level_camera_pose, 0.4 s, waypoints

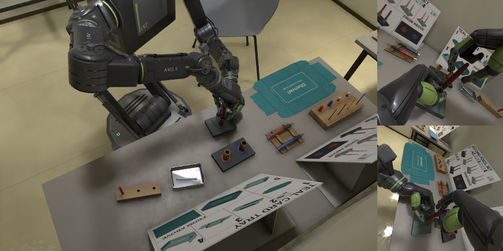R 144 762 579, -1 100 0, 100 1 -2, 24, tips 15 27 124, 24 67 125, 7 67 125, -10 40 66, -22 39 59. L 148 833 583, -56 31 -76, -80 1 59, 7, tips 15 -31 124, 15 -63 126, 6 -44 75, -10 -40 66, -21 -39 59. Base. Camera 1640, 2 84 54, 100 -3 0
R536690395499600500600501498024t500500500i500500500m500500500r500500500l500500500 L537708396444531424420501559007t500500500i500500500m500500500r500500500l500500500 B500500500

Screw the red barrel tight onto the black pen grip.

R536690394500600500588500548025 L537708396444531424420500559007
